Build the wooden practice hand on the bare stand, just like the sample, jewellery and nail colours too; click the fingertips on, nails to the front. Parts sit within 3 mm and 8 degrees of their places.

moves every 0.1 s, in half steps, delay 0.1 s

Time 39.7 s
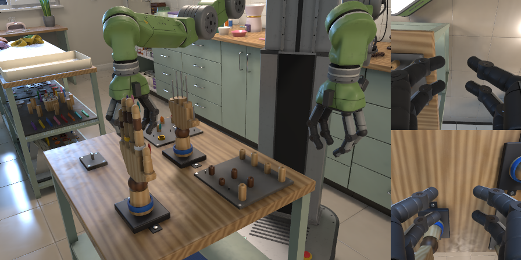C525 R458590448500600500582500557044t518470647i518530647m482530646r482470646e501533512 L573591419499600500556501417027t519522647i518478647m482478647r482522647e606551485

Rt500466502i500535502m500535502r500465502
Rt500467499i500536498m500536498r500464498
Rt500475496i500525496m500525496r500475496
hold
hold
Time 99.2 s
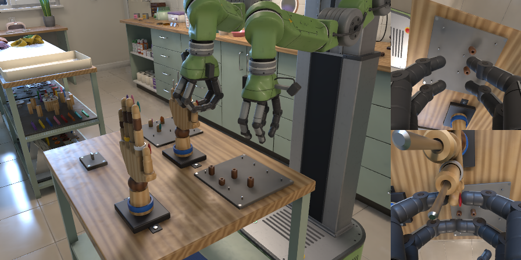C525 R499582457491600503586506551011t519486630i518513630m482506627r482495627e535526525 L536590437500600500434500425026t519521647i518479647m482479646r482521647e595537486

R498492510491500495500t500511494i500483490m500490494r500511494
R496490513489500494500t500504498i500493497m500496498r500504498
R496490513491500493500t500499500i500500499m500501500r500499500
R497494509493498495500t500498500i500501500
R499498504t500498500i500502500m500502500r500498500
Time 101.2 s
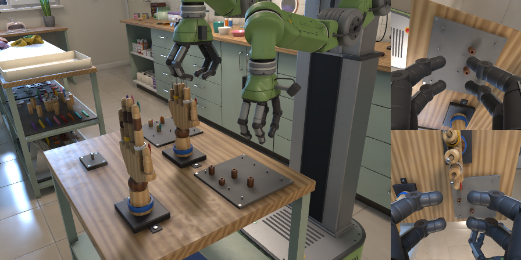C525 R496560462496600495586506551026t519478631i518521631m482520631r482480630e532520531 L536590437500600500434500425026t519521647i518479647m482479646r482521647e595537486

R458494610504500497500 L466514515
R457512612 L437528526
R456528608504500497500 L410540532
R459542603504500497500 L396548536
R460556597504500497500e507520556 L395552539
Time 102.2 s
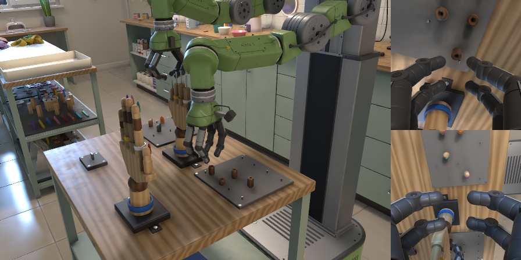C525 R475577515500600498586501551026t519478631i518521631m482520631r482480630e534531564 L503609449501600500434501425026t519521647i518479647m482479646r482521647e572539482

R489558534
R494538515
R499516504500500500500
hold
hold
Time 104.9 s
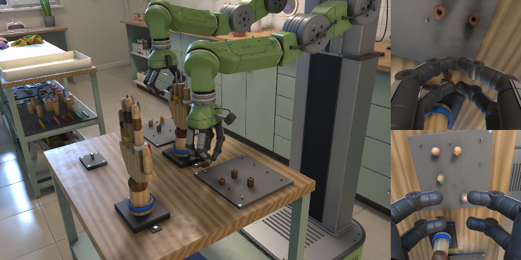C525 R472591523501600500586500551026t519478631i518521631m482520631r482480630e535537567 L503607449500600500434500425002t519509645i518492645m482492645r482507645e573539482

L502424500
hold
L502498500i500498501
hold
hold
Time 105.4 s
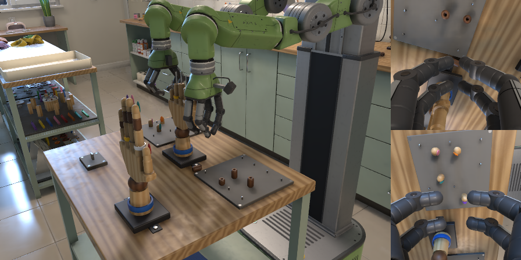C525 R472591524500600500586500551026t519478631i518521631m482520631r482480630e535537567 L503591449500600500434500425006t519511646i518489646m482490646r482511647e572532482

hold
hold
hold
L501506504503504504500t500506500i500494500m500493500r500506500
L497514507507510509500t500512500i500488500m500488500r500512500
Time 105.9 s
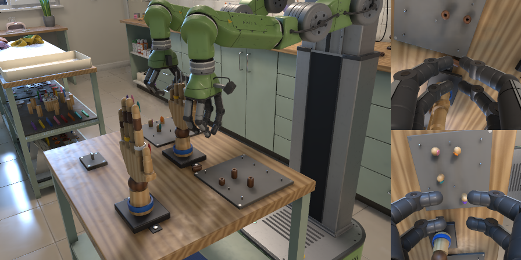C525 R472591524500600500586500551026t519478631i518521631m482520631r482480630e535537567 L503591449500600500434500425007t519511646i518489646m482489646r482511647e572532482

L495524509514516514500t500514500i500486500m500486500r500514500
L494534511519520519500
L492538511521522521500
L492538511523522521500
L489536510523522519500m500499500
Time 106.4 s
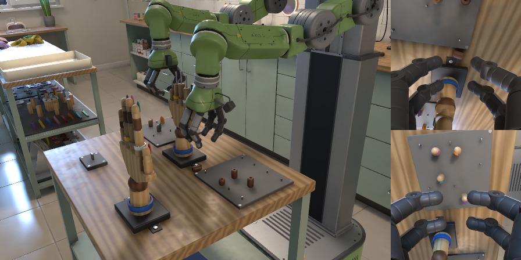C525 R472591524500600500586500551026t519478631i518521631m482520631r482480630e535537567 L500599452488598515423501436036t519526646i518475647m482475646r482525647e575537480

L490538512523522517500
L490538512525522516500
L491536509524520514500
L493526505518516511500
L497516505511510508500
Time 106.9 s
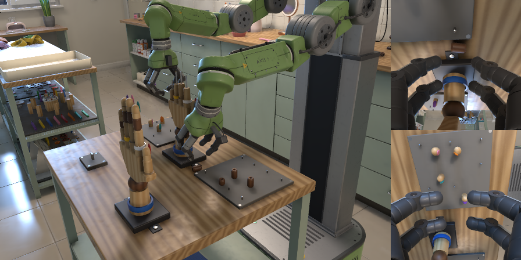C525 R472591524500600500586500551026t519478631i518521631m482520631r482480630e535537567 L497609455480589541411501454037t519526646i518474647m482474647r482526647e572539473

L499508504
L502502502502502502500
hold
hold
L499508506t500499500i500501500r500499500
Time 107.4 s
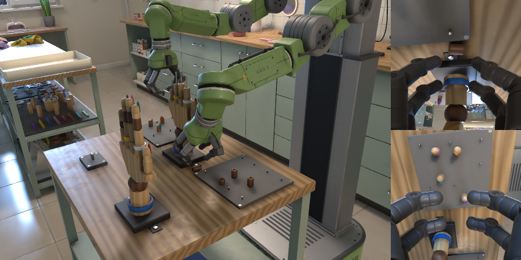C525 R472591524500600500586500551026t519478631i518521631m482520631r482480630e535537567 L496612456479586547409500459037t519526646i518474647m482474647r482526647e570539470

L498520510498500500500t500497500i500505499m500505499r500495499
L496526513498502500500t500499500i500501500m500501500r500499500
L498526510
L501520506
L500512502t500498500i500502500m500502500r500497500
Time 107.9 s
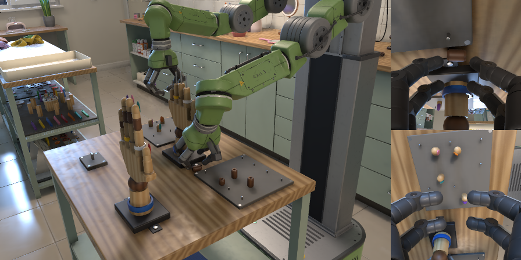C525 R472591524500600500586500551026t519478631i518521631m482520631r482480630e535537567 L495617458479586547408500460033t519525646i518476646m482476646r482524646e569540470

L502506502t500492500i500505500m500505500r500495500
Lt500491500
Lt500496500i500505500m500504500r500495500
Lt500497500i500505500m500505500r500495500
Lt500499499i500503499m500502499r500498499
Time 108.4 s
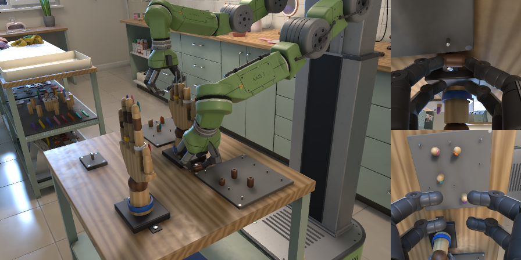C525 R472590524500600500586500551026t519478631i518521631m482520631r482480630e535537567 L495619458479586547409500460023t519518646i518478647m482480646r482520647e568540470

Lt500496499i500506498m500505498r500495498
L502502502500500500500
Lt500496499i500506498
L502500502i500506499m500502500
hold
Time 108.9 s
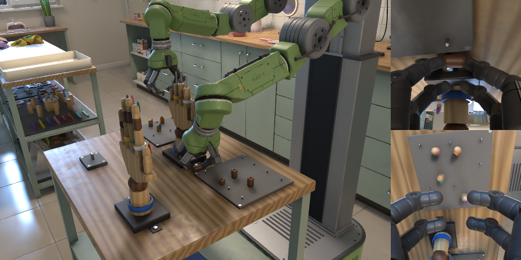C525 R472591524500600500586500551026t519478631i518521631m482520631r482480630e535537567 L495619458479586547409500459021t519517646i518480646m482486645r482514645e568540470

Lt500496499
hold
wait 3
L502498502
L504486501
L506472499500498500500i500504499m500499500
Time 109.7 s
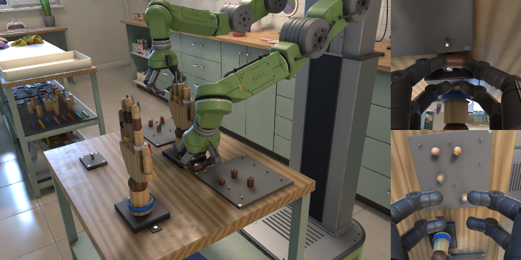C525 R472591524500600500586500551026t519478631i518521631m482520631r482480630e535537567 L495619458479586547409500460021t519517646i518480646m482487645r482513645e568540470

L516464498496484499500t500497499r500501500
L530462497493466497500
L543474501491448493500
L547486505491434491500
L548494507490428489500
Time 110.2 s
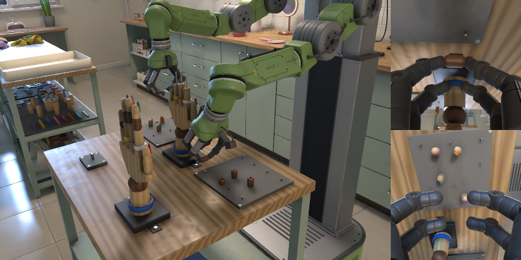C525 R472591523501600500586500551026t519478631i518521631m482520631r482480630e535537567 L500611457472589536421500439021t519516646i518480646m482486645r482514645e581544478

L547498505492428487500
L547502501494428487500
L544506499494434487500t500496499i500506498m500501500r500498500
L535514501496452490500
L523522503499472494500
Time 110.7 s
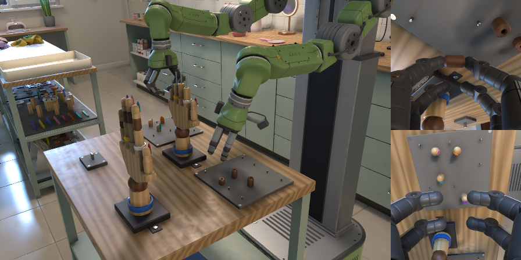C525 R472591524501600500586500551026t519478631i518521631m482520631r482480630e535537567 L513611456467594507476500403021t519516646i518480646m482486645r482514645e599548492

L510516500499488496500t500497499i500504499m500499500r500501500
hold
hold
L502498502
hold
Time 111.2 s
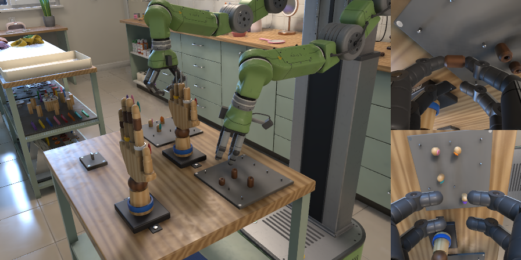C525 R472591523500600500586500551026t519478631i518521631m482520631r482480630e535537567 L516615456470595503489499401021t519517646i518480646m482486645r482514645e601548494

L502504502
L502512502
L502514500
L500510500
L500508500
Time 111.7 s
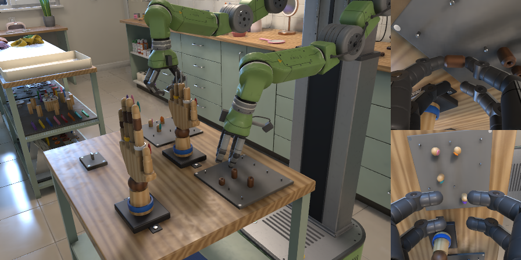C525 R472591524500600500586500551026t519478631i518521631m482520631r482480630e535537567 L516617456470595503489500401021t519517646i518480646m482486645r482514645e601549494

L502506502i500503499
Lt500499500i500501500
Lt500501500i500499500
Lt500502500i500498500m500498500r500502500
Lt500502500i500498500m500497500r500503500
Lt500503500i500497500m500496500r500504500
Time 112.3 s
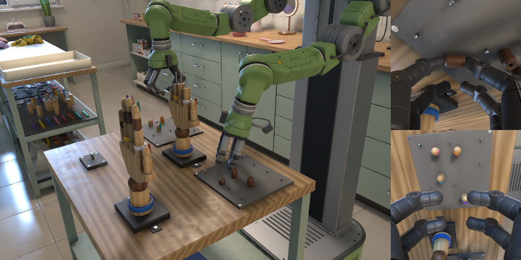C525 R472591524500600500586500551026t519478631i518521631m482520631r482480630e535537567 L516618456470595503489499401023t519518647i518479646m482485645r482514645e601549494

Lt500507500i500493500m500494500r500507500
Lt500509500i500492501m500493501r500507501
Lt500508500i500492501m500494501r500506501
Lt500506500i500493501m500496501r500504501
Lt500501500i500493501m500497501r500503501
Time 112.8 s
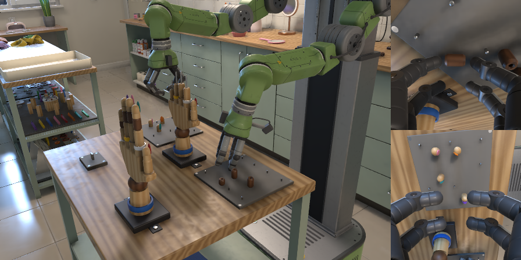C525 R472591524500600500586500551026t519478631i518521631m482520631r482480630e535537567 L516618456470595503489499401036t519526646i518474646m482478646r482522645e601549494

Lt500498500
hold
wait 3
L502498502500498500500i500497501
L503478504500496502500i500497502
L501460506500490502500
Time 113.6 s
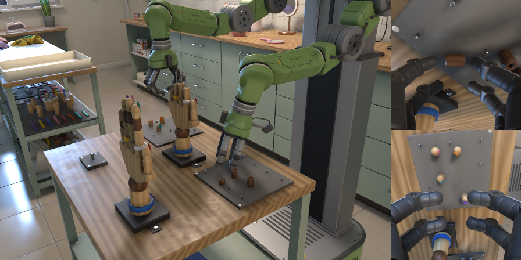C525 R472591524500600500586500551026t519478631i518521631m482520631r482480630e535537567 L516618456470595503490500401041t519526646i518469647m482475646r482525646e601549494

L503464504499466506500i500504500
L504480501500440510500i500507499
L506488501498428514500
L506490501496426513500
L507492505494426511500
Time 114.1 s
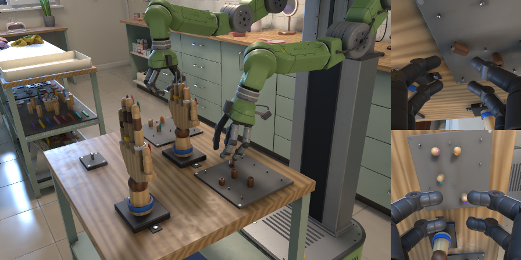C525 R472591524500600500586500551026t519478631i518521631m482520631r482480630e535537567 L517611456465593486536500407036t519526646i518474647m482475646r482525646e607548498

L507490505492426511500
L507492507490426512500
L507492509489426510500
L508492511489426508500
L507490509489428506500
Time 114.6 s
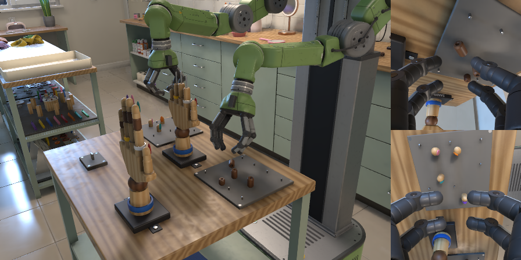C525 R472591524500600500586500551026t519478631i518521631m482520631r482480630e535537567 L519609457476587456587499452036t519526646i518474647m482475646r482525646e610547500

L505492507490442504500
L503494506492460503500
L505498503496478501500
L504498501
L502498502
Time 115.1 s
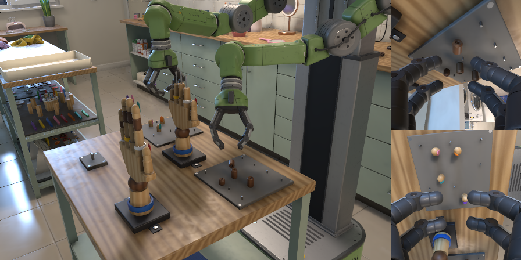C525 R472591524500600500586500551026t519478631i518521631m482520631r482480630e535537567 L520607458494583444599500489036t519526646i518474647m482475646r482525646e601546500

hold
Lt500498500i500503500m500502500r500498500
L502504500494500501500t500499500i500503499
L502508498486500502500t500496499i500507498m500507498r500494498
L502510498478500503500t500497500i500502500m500502500r500498500
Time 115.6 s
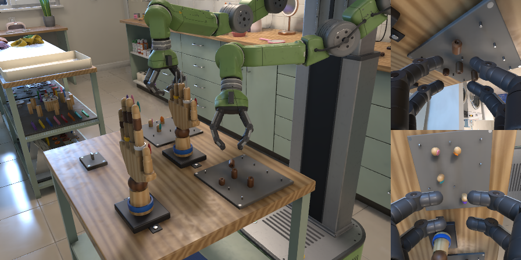C525 R472591524500600500586500551026t519478631i518521631m482520631r482480630e535537567 L520608458494581442599500489032t519525646i518477646m482476646r482524646e600547500

L504512497470500505500i500504499m500504499r500496499
L502514498468500505500t500500501i500499501m500499501r500501501
L502514500470500503500t500499500i500503500m500503500r500498500
L502516500476500502500t500500501i500498501m500498501r500501501
L502518500486500502500
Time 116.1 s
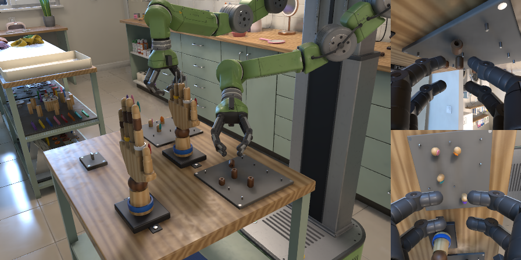C525 R472591524500600500586500551026t519478631i518521631m482520631r482480630e535537567 L520611457492563423599500490026t519522646i518480646m482480646r482521646e600550502

L502518500
L502518500t500497499i500502500m500503500r500498500
L502518500t500494499i500509500m500509500r500492500
L502514500i500510500m500510500r500490500
L502508502t500496500i500505500m500505500r500495500
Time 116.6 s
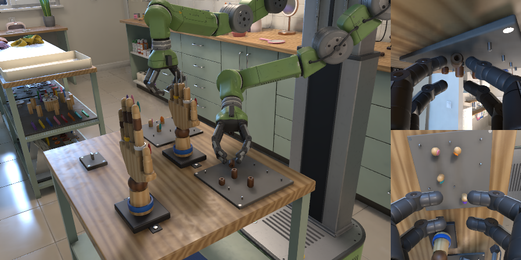C525 R472591524500600500586500551026t519478631i518521631m482520631r482480630e535537567 L520616456492560420599500490019t519518646i518483647m482483647r482517647e598552502

Lt500496500i500504500m500504500r500496500
Lt500496500
Lt500499500i500502500
Lt500497498i500507497m500506497r500494497
hold
Lt500495499i500508497m500506498r500494498
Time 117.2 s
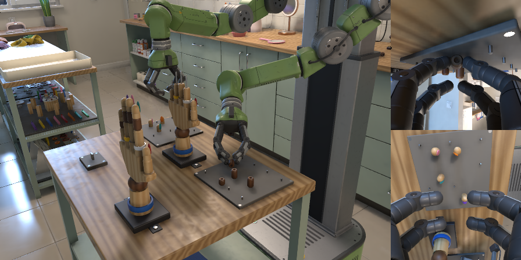C525 R472591524500600500586500551026t519478631i518521631m482520631r482480630e535537567 L520616457491560420599500490012t518515646i518487647m482491645r482509645e598552502

L504502499
Lm500502500r500498500
L504500499
L504484499
L504466499
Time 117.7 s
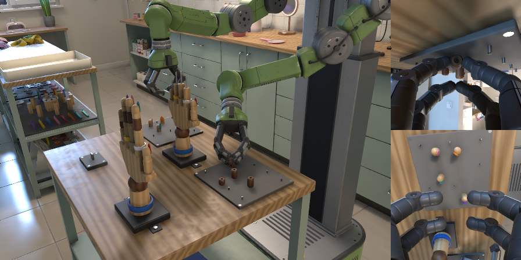C525 R472591524500600500586500551026t519478631i518521631m482520631r482480630e535537567 L520616457492560420599500490011t518514647i518487646m482493645r482507645e598552502

L506464497510500498500t500497498i500506498m500501500r500499500
L510474496524500498500
L507486495532500497500
L503494493536500496500
L501498492538500496500
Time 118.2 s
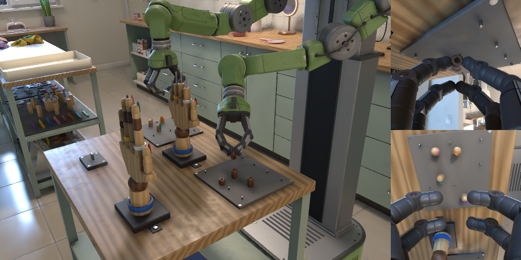C525 R472591524500600500586500551026t519478631i518521631m482520631r482480630e535537567 L522610456493574433599500489012t518515646i518487646m482493645r482507645e602549501

L501498492538500496500
L503498493538500496500
L503500493538500496500
L503500493538500496500
L503500493538500496500
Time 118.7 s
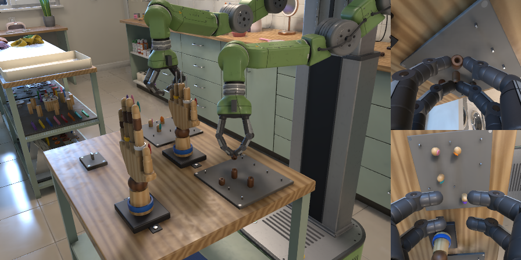C525 R472591524500600500586500551026t519478631i518521631m482520631r482480630e535537567 L522611455496593463599500489012t518515646i518487646m482493645r482507645e599545498

L503502493538500496500
L503502493538500496500
L503502495538500496500
L503504495538500496500
L505504495538500496500
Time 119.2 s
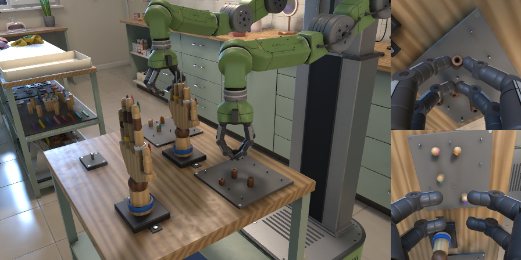C525 R472591524500600500586500551026t519478631i518521631m482520631r482480630e535537567 L522612454499600499599500489012t518515646i518487646m482493645r482507645e592541491

L503504495536500496500
L504504497528500496500
L504502499520500497500
hold
hold
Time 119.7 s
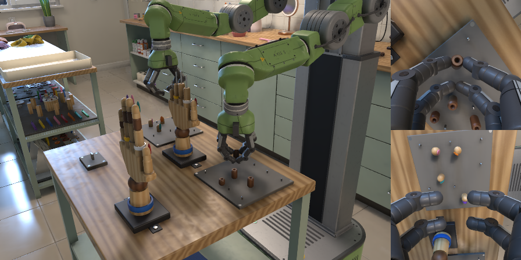C525 R472591523500600500586500551026t519478631i518521631m482520631r482480630e535537567 L523613454503597525599500489012t518515646i518487646m482493645r482507645e584538481

L502498502502498500500
hold
L502500502500500500500
hold
L500500502
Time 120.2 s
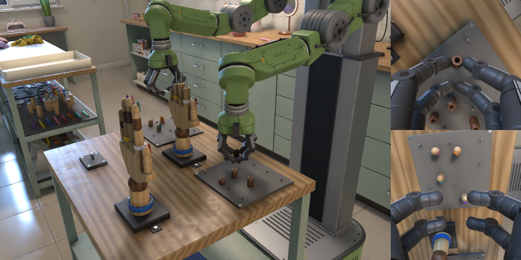C525 R472591524500600500586500551026t519478631i518521631m482520631r482480630e535537567 L523613454503597526599500490012t518515646i518487646m482493645r482507645e584537481

L501512506
L502524510
L502524510
L501518506
L502508500496500501500
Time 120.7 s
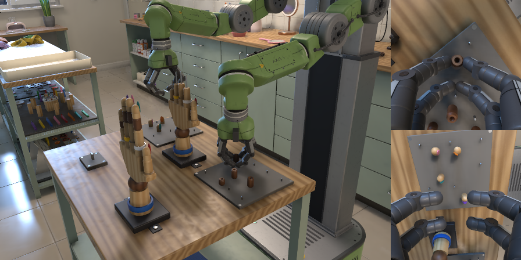C525 R472591524500600500586500551026t519478631i518521631m482520631r482480630e535537567 L523618455503597526599500489012t518515646i518487646m482493645r482507645e584539481

L502502498494500501500
L501500496494500501500
L501498496494500501500
L501498496494500501500
L501500496494500501500t500497499i500504499
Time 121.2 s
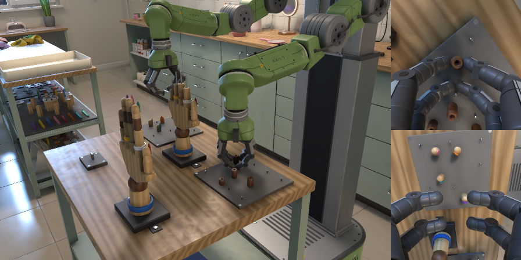C525 R472591524500600500586500551026t519478631i518521631m482520631r482480630e535537567 L523618454502598521599500490012t518515646i518487646m482493645r482507645e584540482

Lt500499500i500501500m500501500r500499500
Lt500501500i500499500m500499500r500501500
Lt500502500i500499500m500498500r500502500
Lt500502500i500498500m500497500r500503500
Lt500503500i500497500m500497500r500503500
Lt500505500i500494500m500492500r500508500
Li500494500m500490501r500510501
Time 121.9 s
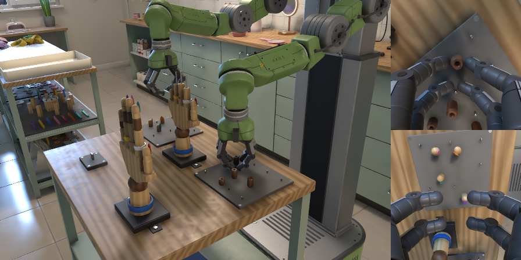C525 R472591524500600500586500551026t519478631i518521631m482520631r482480630e535537567 L523619453502598519599500490018t518518646i518484647m482490646r482510645e585540483

Lt500502500m500491501r500509501
Lm500494501
Lm500496501
Lm500497500
Lm500497500
Lr500501500
Lm500498501
hold
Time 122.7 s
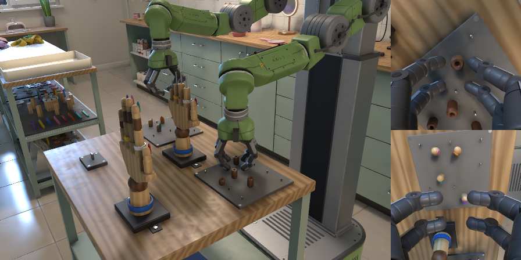C525 R472591524500600500586500551026t519478631i518521631m482520631r482480630e535537567 L523619453502598519599500490027t518521647i518479647m482479646r482520646e585540483

L502496502
L502480502
L500466502498504500500
L498472502494524501500m500501500
L495482505490546504500
L491488507486560504500
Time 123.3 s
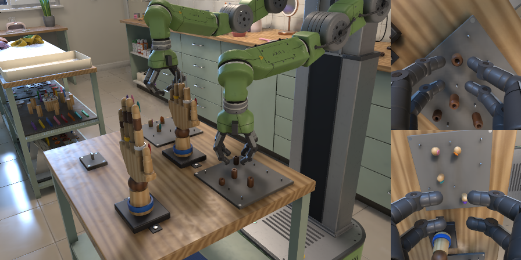C525 R472591523500600500586500551026t519478631i518521631m482520631r482480630e535537567 L523614454503599517598500482027t518521647i518479647m482478647r482521646e585539484

L491488507487568506500
L493488509487570508500
L496488511487568508500
L497490509491554507500
L499494506495538507500
